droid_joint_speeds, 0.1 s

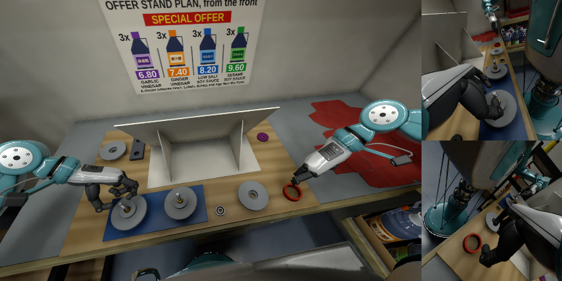R joints 56 91 -64 122 120 -67 -80, 290 -321 113, 0 0 -100, -18 98 0, 35, tips 15 13 111, 15 82 112, 6 43 74. L joints 22 50 -18 119 97 -89 -18, 309 200 104, -44 -16 -89, -35 94 1, 18, tips 17 -24 107, 17 -70 108, 6 -43 73. Torso joints 353. Base. Camera 130 -13 526, 65 -11 -75, -16 -99 0

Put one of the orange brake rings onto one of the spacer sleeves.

[0.00, 0.01, 0.00, 0.00, 0.01, 0.00, -0.01, 0.64, 0.000, 0.000, 0.000, 0.000, 0.000, 0.000, 0.000, 0.000, 0.000, 0.21, -0.03, -0.02, -0.13, 0.07, -0.12, 0.03, 0.83, 0.000, 0.000, 0.000, 0.000, 0.000, 0.000, 0.000, 0.000, 0.000, 0.000, 0.000, 0.000, 0.00]
